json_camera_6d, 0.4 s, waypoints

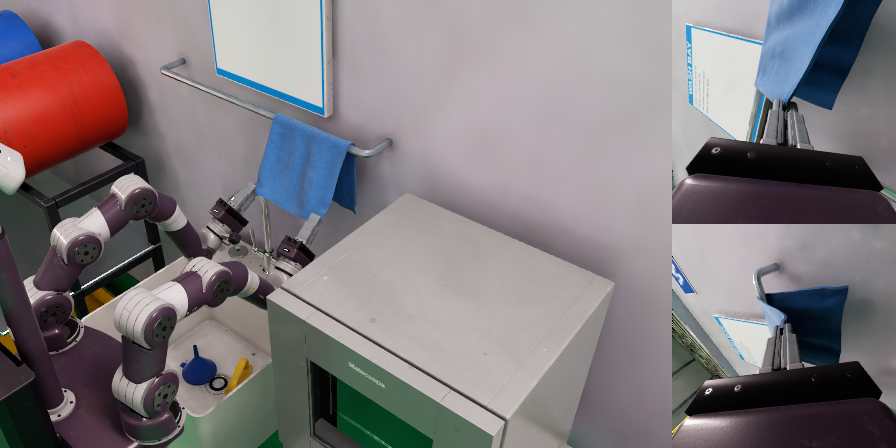R -51 -10 1724, 47 -86 20, 34 39 86, 3. L -223 -93 1844, 64 -76 10, 43 46 77, 7. Camera 2308, -1 -81 -59
{"right": {"position": [-0.051, -0.010, 1.724], "rotation": [0.812, 0.337, -0.476, 0.339, 0.392, 0.855], "gripper": 0.003}, "left": {"position": [-0.223, -0.093, 1.844], "rotation": [0.633, 0.454, -0.627, 0.434, 0.462, 0.773], "gripper": 0.007}}

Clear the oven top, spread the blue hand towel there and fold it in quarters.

{"right": {"position": [-0.051, -0.010, 1.724], "rotation": [0.812, 0.337, -0.476, 0.338, 0.394, 0.855], "gripper": 0.000}, "left": {"position": [-0.222, -0.093, 1.844], "rotation": [0.633, 0.454, -0.627, 0.434, 0.462, 0.773], "gripper": 0.008}}
